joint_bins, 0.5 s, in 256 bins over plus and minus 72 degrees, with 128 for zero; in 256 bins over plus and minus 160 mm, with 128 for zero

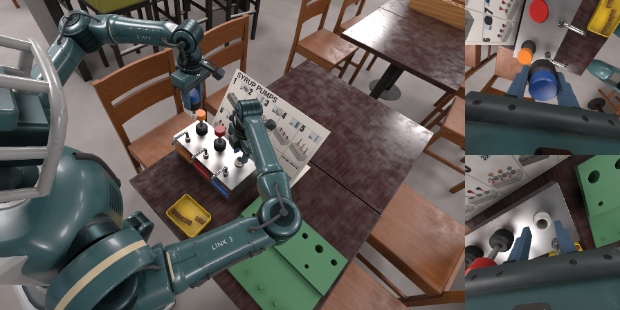R joints 88 25 -87 83 -92 93 -107, 517 -102 166, 0 0 -100, -27 -96 0, 40. L joints 110 24 -91 86 -73 98 161, 478 84 305, 0 0 -100, -99 -14 0, 44. Torso joints 343. Base. Camera 122 -376 850, 45 35 -82, 69 -72 7

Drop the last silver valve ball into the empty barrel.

139 144 132 143 138 138 128 93 128 128 128 128 128 128 128 78 127 128 128 128
